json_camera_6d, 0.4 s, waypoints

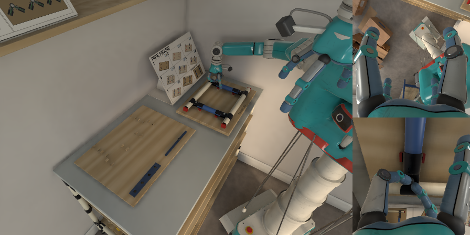R 246 -230 1328, 6 74 67, -96 21 -16, 5, tips 0 -9 112, 89 0 115, 0 9 111, -95 0 109. L 246 -42 367, 0 72 70, -45 -62 64, 126, tips 0 73 123, 73 0 123, 0 -73 123, -73 0 123. Base. Camera 1616, 0 -72 -70
{"right": {"position": [0.246, -0.230, 1.328], "rotation": [0.259, 0.636, -0.727, -0.964, 0.213, -0.157], "gripper": 0.005, "thumb": [0.000, -0.009, 0.112], "index": [0.089, 0.000, 0.115], "middle": [0.000, 0.009, 0.111], "ring": [-0.095, 0.000, 0.109]}, "left": {"position": [0.246, -0.042, 0.367], "rotation": [-0.891, 0.318, -0.324, -0.454, -0.622, 0.638], "gripper": 0.126, "thumb": [0.000, 0.073, 0.123], "index": [0.073, 0.000, 0.123], "middle": [0.000, -0.073, 0.123], "ring": [-0.073, 0.000, 0.123]}, "base": [0.000, 0.000, 0.000]}

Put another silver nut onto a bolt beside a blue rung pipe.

{"right": {"position": [0.246, -0.232, 1.325], "rotation": [0.929, 0.209, -0.306, -0.367, 0.635, -0.680], "gripper": 0.016, "thumb": [0.000, -0.015, 0.112], "index": [0.094, 0.000, 0.111], "middle": [0.000, 0.015, 0.111], "ring": [-0.096, 0.000, 0.109]}, "left": {"position": [0.247, -0.041, 0.366], "rotation": [-0.891, 0.318, -0.324, -0.454, -0.622, 0.637], "gripper": 0.126, "thumb": [0.000, 0.073, 0.123], "index": [0.073, 0.000, 0.123], "middle": [0.000, -0.073, 0.123], "ring": [-0.073, 0.000, 0.123]}, "base": [0.000, 0.000, 0.000]}
